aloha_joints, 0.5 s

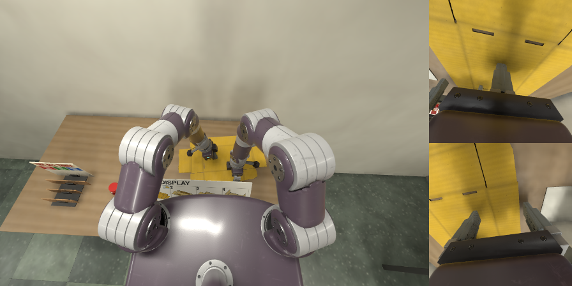R joints -19 40 67 68 -19 2 -58, 357 -92 29, 5 0 -100, -99 -10 -5, 94. L joints -15 58 47 59 67 20 -133, 442 13 25, 4 -34 -94, 99 11 0, 0. Torso joints 855. Base. Camera 10 2 915, 50 1 -86, 3 -100 0
[-0.264, 1.013, 0.822, 1.032, 1.170, 0.351, -2.325, 0.00, -0.325, 0.701, 1.172, 1.184, -0.331, 0.042, -1.019, 1.00, 0.855, 0.000, 0.000, 0.000]

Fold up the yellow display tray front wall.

[-0.264, 1.069, 0.808, 0.990, 1.166, 0.352, -2.321, 0.00, -0.324, 0.710, 1.159, 1.190, -0.328, 0.041, -1.024, 1.00, 0.855, 0.000, 0.000, 0.000]
